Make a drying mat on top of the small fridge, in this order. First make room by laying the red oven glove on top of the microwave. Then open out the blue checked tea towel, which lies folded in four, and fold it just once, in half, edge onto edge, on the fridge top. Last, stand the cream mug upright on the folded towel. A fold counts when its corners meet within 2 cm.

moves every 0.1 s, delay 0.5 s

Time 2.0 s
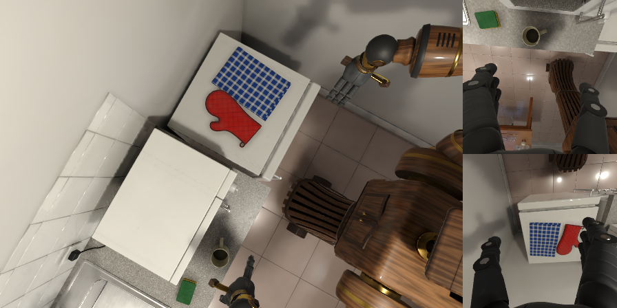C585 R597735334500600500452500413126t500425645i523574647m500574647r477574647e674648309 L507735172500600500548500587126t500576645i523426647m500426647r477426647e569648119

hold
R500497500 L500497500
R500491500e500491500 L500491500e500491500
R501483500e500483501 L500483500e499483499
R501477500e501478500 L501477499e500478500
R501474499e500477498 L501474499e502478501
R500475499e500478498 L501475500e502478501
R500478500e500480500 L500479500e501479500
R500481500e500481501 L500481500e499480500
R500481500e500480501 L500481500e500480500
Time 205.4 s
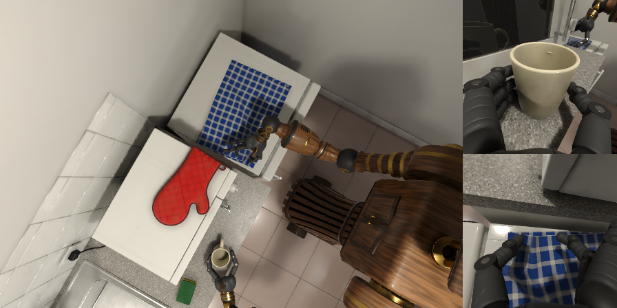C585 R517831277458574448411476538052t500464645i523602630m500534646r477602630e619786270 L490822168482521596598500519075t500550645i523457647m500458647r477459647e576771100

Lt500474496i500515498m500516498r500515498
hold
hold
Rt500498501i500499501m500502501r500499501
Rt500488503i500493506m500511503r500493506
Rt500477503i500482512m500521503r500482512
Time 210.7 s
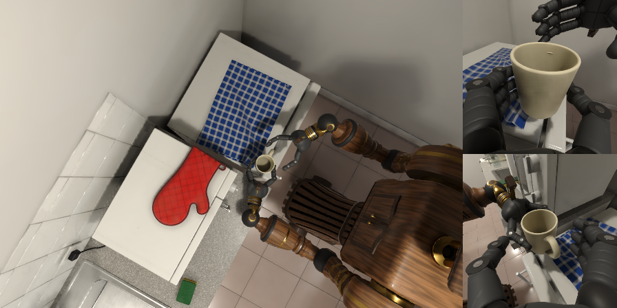C585 R550797276422538449446500584101t500440645i523559647m500559646r477559647e670796269 L536813267525520595597500474071t500548645i523459647m500459646r477460647e596796169

R483509487
R484509488
R488508491
R492505493
R496501496500500501500
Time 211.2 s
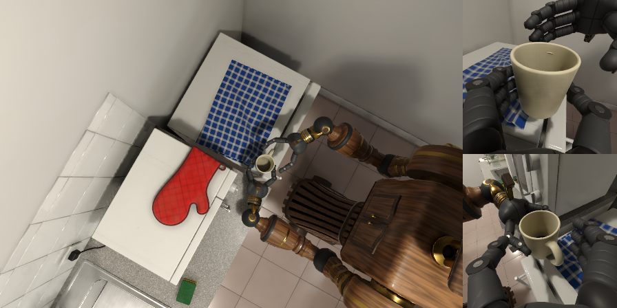C585 R545800273422537449446500584101t500440645i523559647m500559646r477559647e666797265 L536813267525520595597500474071t500548645i523459647m500459646r477460647e596796169

R499500499
hold
hold
Rt500504500i500496500m500495500r500496500
Rt500512500i500488500m500488500r500488500
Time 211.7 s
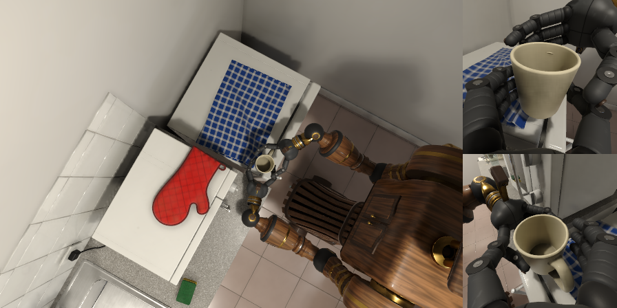C585 R538804268422537449445500584101t500440645i523559647m500559646r477559647e657797255 L536813267525520595597500474071t500548645i523459647m500459646r477460647e596796169

Rm500487500
Ri500488500m500488500r500488500
Rt500505500i500488500m500489500r500488500
Rt500504500i500495500m500500501r500495500
Rt500506500i500501500m500502500r500502500
Rt500508500
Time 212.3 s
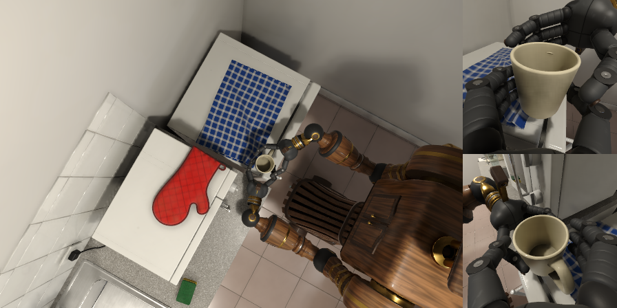C585 R538804268422537449445500584089t500445645i523552647m500552646r477552647e657797255 L536813267525520595597500474071t500548645i523459647m500459646r477460647e596796169

Rt500501500i500497500m500497500r500497500
Rt500508499i500489499m500491499r500489499
Rt500517498i500483499m500486500r500483499
Rt500521497i500483499m500486499r500483499
Rt500524496i500483498m500485499r500482498
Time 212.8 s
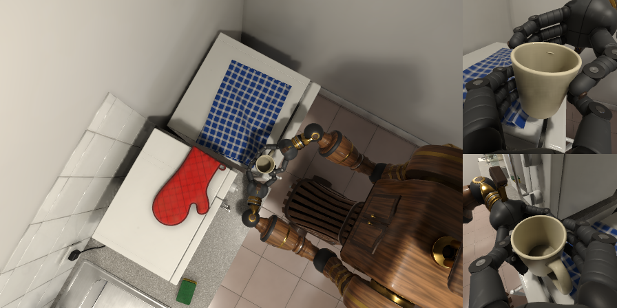C585 R538804268422537449445500584076t500453645i523545647m500547647r477546647e657797256 L536813267525520595597500474071t500548645i523460646m500459646r477461647e596796169

Rr500483498
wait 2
Lt500487499i500507499m500507499r500507499
Lt500499500i500501500m500501500r500500501
Lt500501500i500498500m500498500r500498500
Lt500502500i500497500m500497500r500497500
Lt500503500i500496500m500496500r500496499
Lt500507500i500489500m500490500r500489500
Lt500514500i500484500m500485500r500484500
hold
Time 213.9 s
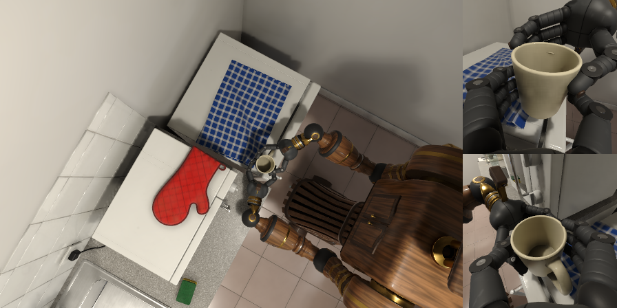C585 R538804268422537449446500584071t500454645i523542647m500543647r477543646e657797255 L536813267525520595597500474073t500550644i523460646m500459646r477461647e596796169

Lt500505500
Lt500498500
hold
hold
hold
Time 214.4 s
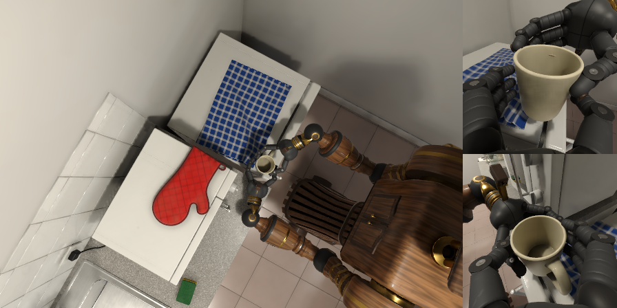C585 R538804268422537449445500584071t500454645i523542646m500543647r477543647e657797255 L536813267525520595597500474095t500560645i523447647m500447647r477447647e596796169

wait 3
R503499507 L500500495
R505499515 L499500490
R506499522 L499499487
R507499528 L500499484
R507499534 L500500480
R506500540501501500500 L500499476
R503501544501503500500 L500497473
